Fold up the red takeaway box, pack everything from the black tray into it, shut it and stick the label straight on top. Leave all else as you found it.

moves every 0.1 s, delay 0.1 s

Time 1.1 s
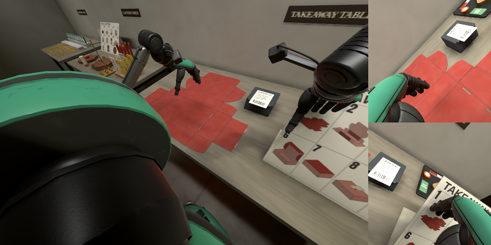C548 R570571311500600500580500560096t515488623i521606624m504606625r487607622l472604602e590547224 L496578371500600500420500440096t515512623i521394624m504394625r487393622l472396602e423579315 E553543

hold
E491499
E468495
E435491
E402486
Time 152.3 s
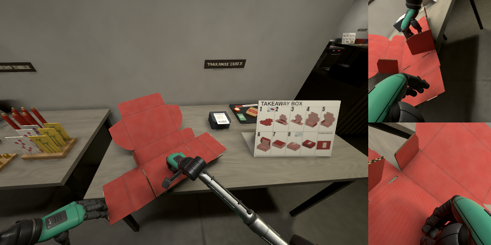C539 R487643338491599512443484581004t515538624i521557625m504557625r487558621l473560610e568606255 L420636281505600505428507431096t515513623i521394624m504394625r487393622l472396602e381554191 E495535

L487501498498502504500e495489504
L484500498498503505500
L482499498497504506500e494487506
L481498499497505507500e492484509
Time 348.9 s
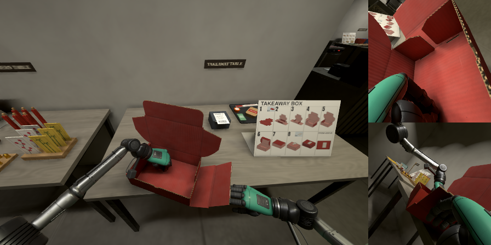C539 R542636298439577521428436525053t514513624i521581625m504581625r488582622l473584610e609580213 L476643339501599514400501496000t514459624i521451625m505451624r487449622l473447609e410592262 E495535

R490484510
R489485510e506495508
R488485509
R488485509
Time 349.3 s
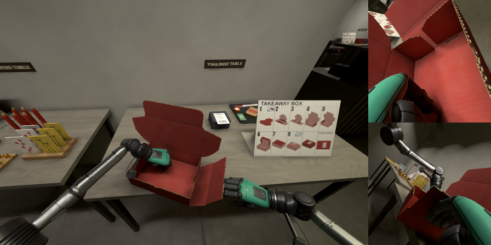C539 R538630302439576521428436525054t514512624i521581625m504581625r488582622l473584610e611578217 L476643339501599514400501496000t514459624i521451625m505451624r487449622l473447609e411592262 E495535

R488486510m500502500
R488487511
R487488511
R486489511
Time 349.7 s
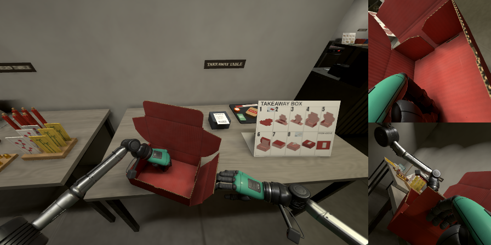C539 R533624306439576521428436525054t514512624i521581625m504581625r488582622l473584610e613578221 L476643339501599514400501496000t514459624i521451625m505451624r487449622l473447609e411592262 E495535

R486490512
R486490512
R485491512
R483493513e501502518
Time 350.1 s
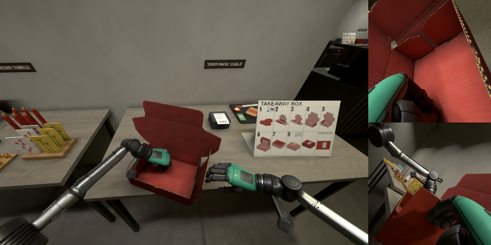C539 R527619310439576521428436525054t515512624i521581625m504582625r488582622l473584610e613579227 L476643339501599514400501496000t514459624i521451625m505451624r487449622l473447609e411592262 E495535

R483494513
R484495512t500499500
R484495511i500501500r500501500l500501500
R484496509
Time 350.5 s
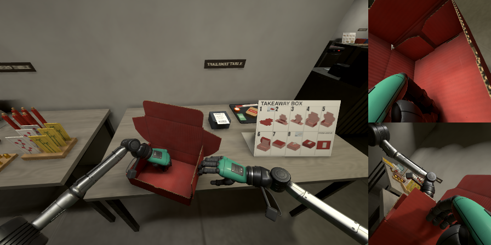C539 R521616314439576521428436525054t514512624i521581625m504582625r488582622l473584610e613580233 L476643339501599514400501496000t514459624i521451625m505451624r487449622l473447609e410592262 E495535

R487497507m499502501
R490498505i500502500
R494499503i500503500
R497500502m500502500
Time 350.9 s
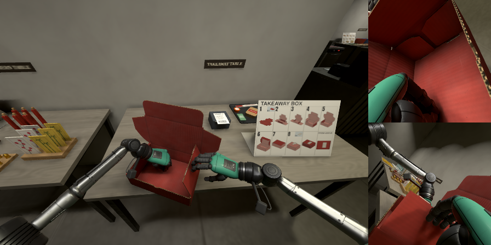C539 R515615317439576521428436525055t514512624i521580625m504582626r488583622l473585610e612582237 L476643339501599514400501496000t514459624i521451625m505451624r487449622l473447609e410592262 E495535

hold
Ri500503500
hold
R497502503t501499500i500504500m501503500r500501500l500501500
R494503504500500499500m501502500l500500499
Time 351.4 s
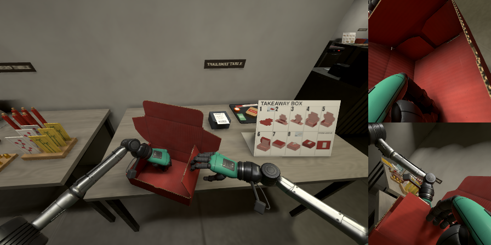C539 R515615317439576521428435525055t514512624i521581625m504583625r488583622l473585610e611582238 L476643339501599514400501496000t514459624i521451625m505451624r487449622l473447609e410592262 E495535

R491503506t500497500i500507500m501504500r500503500l500502500
R488504507499500499500t500499500i500505501m500503500r500501500l500501500
R487506507498500497500t500496500i500509500m500506500r500504500l500503500
R488508507498500494500t500499500i499505500m499501500r500501500l500501500
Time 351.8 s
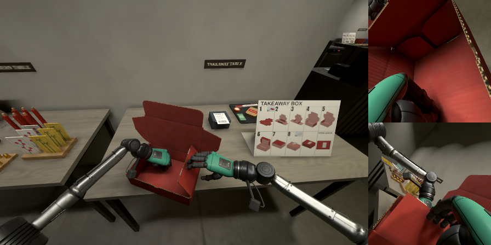C539 R511616319440577521427436525061t515510624i521586626m504586625r488585622l473587609e610584242 L476643339501599515400501496000t514459624i521451625m505451624r487449622l473447609e410592262 E495535

R490510508497500491500t500494500i499509499m500504500r500505500l500502500
R492511508496500489500t500498500i500502500m499501500r500502500l500502500
R493510507496500488500t500496500i501499500m500503500r500503500l500503499e501489526
R494509506496500487500t500499500
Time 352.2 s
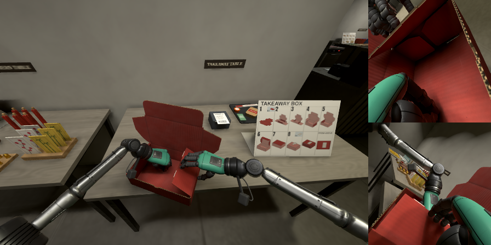C539 R507620321451586517419448528070t515506625i521593625m504589625r488589622l473590609e610580252 L476643339501599515400501496000t514459624i521451625m505451624r487449622l473447609e410592262 E495535

R496509506496501487500i500497500
R496509506495501488500i500499500m499501501r500499500l499501500
R496508505495500488500t500502500i500499500m499499500
R497507505496500488500t500508500i500496500m500497500r500497500l499500500
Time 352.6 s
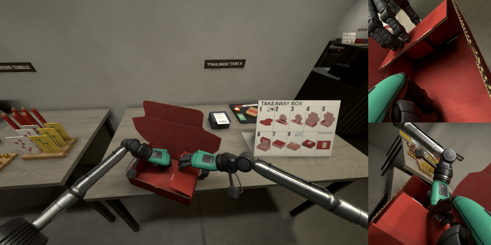C539 R506624323466593512412464531071t515505625i521590625m504591625r488589622l473589609e608580258 L476643339501599515400501496000t514458624i521451625m505451624r487449622l473447609e410592262 E495535

R498507505496500488500t501513500i500493501m500495500r500496500l500497500
R498507505496500487500t501514499i500493500
R498508505498500488500t500515499i500493500m500494500r500497500l500498500
R499510505500500490500t499514499i500493500m500495500r500496500l500496500
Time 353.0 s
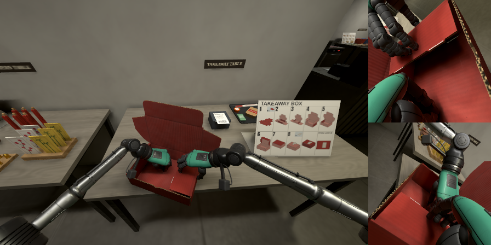C539 R506627324486599506407485532061t517510624i521584626m504587625r488585622l473587609e602582266 L476643339501599515400501496000t514459624i521452625m505451624r487449622l473447609e410592263 E495535

R499511505502500491500t499514499m500496500r500496500
R499511504503500492500t499515499i499493500m500495500r500494500l500494500
R500510504504500494500t499515498i499493499m500495499r500495500l500496500
R501510504504500495500t499515498i499493499m500495499r500495500l500496500
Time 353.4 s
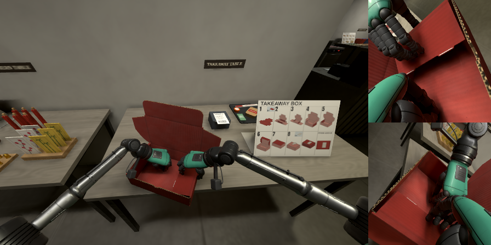C539 R508631325499600509406496533051t517514624i521580626m504581625r488580622l473581609e600583268 L476643339501599515400501496000t514459624i521452625m505451624r487449622l473447609e410592263 E495535

R501511504504500495500
R502512504505500495500m500499500
R502510504504500496500
R502508503503500497500t499513498i500494499m500497500r500496500l500496500
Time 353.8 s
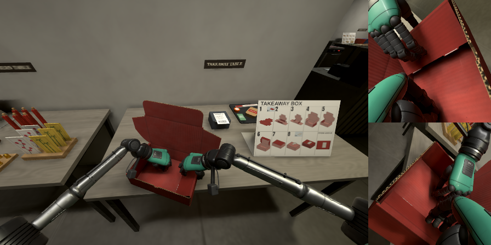C539 R509634326506599514406501533043t517518624i521576625m504577624r488576622l473578609e600584268 L476643339501599515400501496000t514459624i521452625m505451624r487449622l473447609e410592263 E495535

R501506503502500498500i500494499m500496500
Ri500494499l500496500
Rt499511499i500494500m500497500r500498500
Rt499512499r500498500l499498500
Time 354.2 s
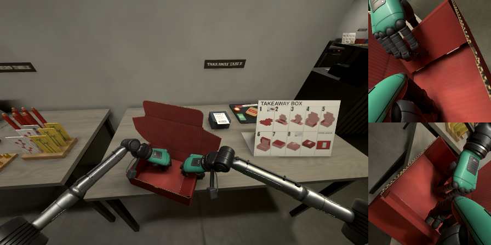C539 R510635326509598517406503533038t517521623i521574624m504574624r488572622l473574609e599584267 L476643339501599515400501496000t514459624i521452625m505451624r487449622l473447609e410592263 E495535

hold
Rt499512498i499495499
Rt499511498
R500505500505500499500
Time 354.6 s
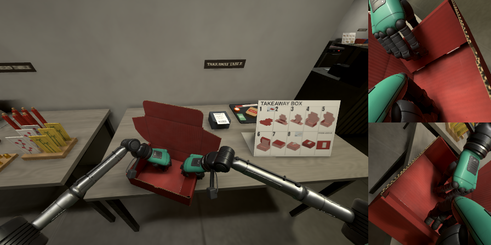C539 R510635326509598517406503534035t517522624i521572625m504572624r488570622l472573609e599584267 L476643339501599515400501496000t514459624i521452625m505451624r487449622l473447609e410592263 E495535

R501508498512499499500
R502510497514499497500t500513497i500494499m500497500r500498500l500498500
R503510497513500495500t501512498l500497500
R502508498509500497500i500495500r500497500
